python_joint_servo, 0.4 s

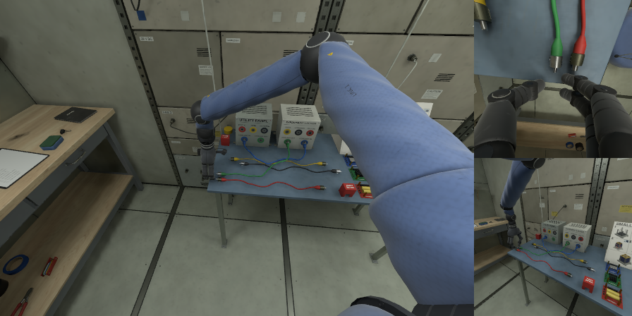R joints 98 12 -124 88 -57 8 -2, 803 12 23, 2 2 -100, -98 21 -1, 28, tips 0 -26 177, 15 25 178, -15 24 178. Torso joints 751. Base. Camera 136 -20 755, 71 -11 -70, -16 -99 0
arm.servo_j([1.711, 0.208, -2.162, 1.531, -0.993, 0.144, -0.034])
arm.gripper.move(0.028)
arm.move_thumb(0.000, -0.026, 0.177)
arm.move_index(0.015, 0.025, 0.178)
arm.move_middle(-0.015, 0.024, 0.178)
torso.move(0.751)
base.move(0.000, 0.000, 0.000)

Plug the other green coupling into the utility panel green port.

arm.servo_j([1.717, 0.247, -2.166, 1.566, -0.990, 0.129, -0.045])
